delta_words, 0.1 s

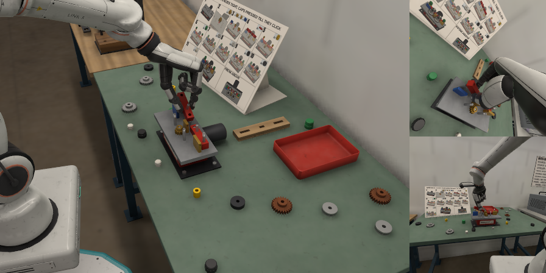R -54 631 911, 11 96 -25, 93 -1 38, 4, tips 20 49 176, 22 83 178, 10 64 89, -14 61 79, -31 60 72. Base. Camera 755, 0 64 77, 100 0 0

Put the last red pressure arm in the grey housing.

R left 1 down 7 near 1 tipaway 0 close 4t504519494i503481494m500499500r500500500l501500500 B500500500
